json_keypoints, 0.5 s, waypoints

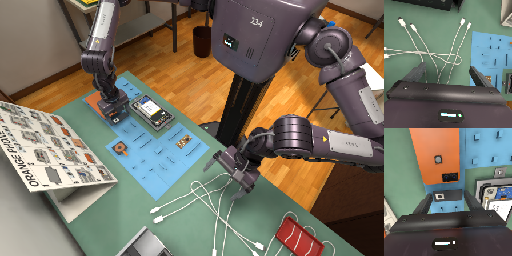R 496 -287 20, 1 0 -100, -100 -1 -1, 80. L 451 223 126, 40 -15 -91, -3 -99 15, 110. Base. Camera 676 269 719, -43 -35 -83, -69 72 6
{"right": {"points": [495.4, -287.3, 140.4, 545.9, -286.5, 20.6, 446.0, -287.7, 20.1]}, "left": {"points": [403.5, 241.4, 234.4, 448.9, 158.9, 135.6, 452.8, 287.3, 115.7]}, "base": [0.0, 0.0, 0.000]}

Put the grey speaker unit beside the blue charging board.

{"right": {"points": [495.2, -287.6, 140.5, 536.9, -286.9, 20.8, 455.0, -287.8, 20.3]}, "left": {"points": [403.7, 241.5, 234.3, 449.1, 159.0, 135.5, 453.0, 287.4, 115.6]}}
